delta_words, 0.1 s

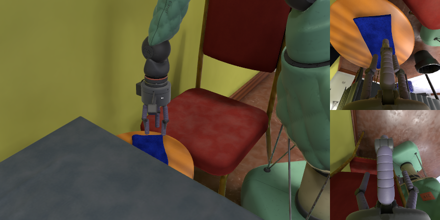R 428 442 1245, 0 100 0, 100 0 8, 102. L -61 562 730, -8 99 -12, 91 12 39, 43. Camera 1118, -3 56 83, 100 6 0

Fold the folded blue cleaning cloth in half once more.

R right 0 tipaway 0 open 1 L left 12 up 1 away 22 tipnear 1 ccw 26 tipleft 2 close 4
